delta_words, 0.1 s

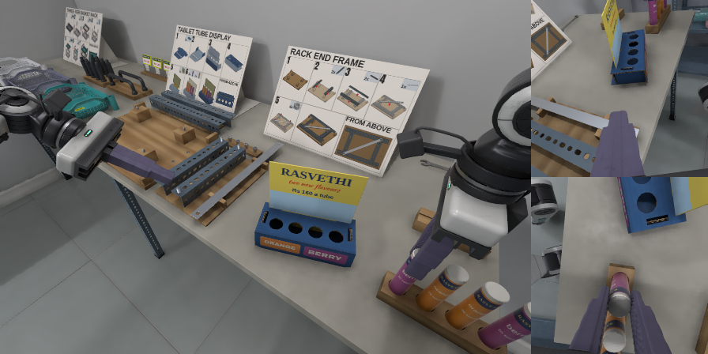R 240 350 194, 0 100 -1, 57 1 82, 27. L -205 335 374, 82 57 -1, -8 10 -99, 0. Base. Camera 473, 0 67 75, 100 0 0

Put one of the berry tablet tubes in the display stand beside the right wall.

R up 11 tipaway 0 close 26 B500500500
